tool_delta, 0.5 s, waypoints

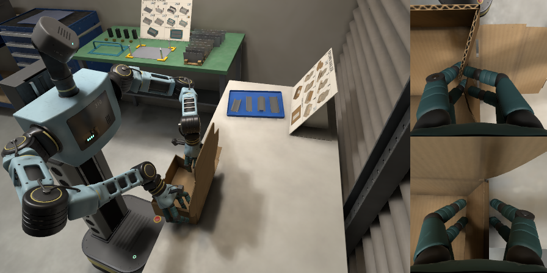R -120 844 524, 55 82 -18, -25 -4 -97, 40, tips 19 -28 131, 19 28 131, -19 28 131, -19 -28 131. L -88 850 763, 0 100 0, 30 0 95, 0, tips 19 -17 115, 19 -31 134, -19 -25 134, -19 -11 113. Base. Camera 1687, -4 67 74, 100 6 0

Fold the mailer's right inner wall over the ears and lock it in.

R508502501492511494501t500500500i500500500m500500500r500501500 L500501503498496501500t500491490i500524495m500519495r500491491 B500500500
